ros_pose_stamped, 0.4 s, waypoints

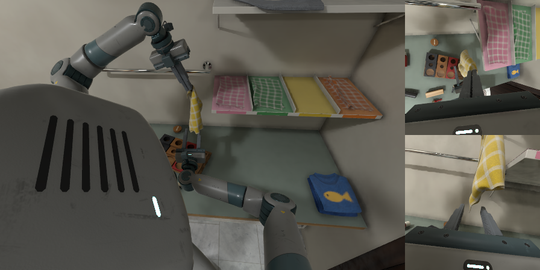R 575 332 203, 82 56 9, 56 -83 0, 50. L 569 331 455, 30 -22 -93, 48 -80 35, 2. Base. Camera 83 -110 834, 56 44 -71, 59 -80 -3
right_pose: {position: {x: 0.5746, y: 0.3322, z: 0.2030}, orientation: {x: -0.644, y: -0.198, z: -0.706, w: 0.216}}
right_gripper: {position: 0.0500}
left_pose: {position: {x: 0.5685, y: 0.3306, z: 0.4547}, orientation: {x: 0.942, y: 0.275, z: 0.115, w: 0.151}}
left_gripper: {position: 0.0023}
base: {forward: 0.0000, left: 0.0000, turn_left: 0.000}

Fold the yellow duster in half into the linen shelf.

right_pose: {position: {x: 0.5861, y: 0.3385, z: 0.2047}, orientation: {x: -0.645, y: -0.201, z: -0.705, w: 0.217}}
left_pose: {position: {x: 0.5684, y: 0.3304, z: 0.4547}, orientation: {x: 0.943, y: 0.273, z: 0.115, w: 0.152}}
left_gripper: {position: 0.0010}
base: {forward: 0.0000, left: 0.0000, turn_left: 0.001}
